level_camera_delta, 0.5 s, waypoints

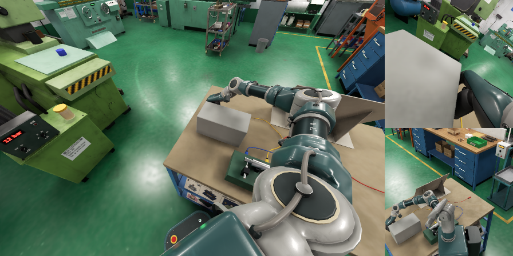R 114 566 565, -6 99 -11, -88 0 48, 31, tips 15 24 124, 23 70 125, 6 69 126, -10 41 65, -22 40 58. Base. Head -30 52. Camera 616, 0 79 61, 100 0 0

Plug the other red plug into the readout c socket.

R515473522500501501501t500500500i500500500m500500500r500500500l501500501 B500500500 E501500
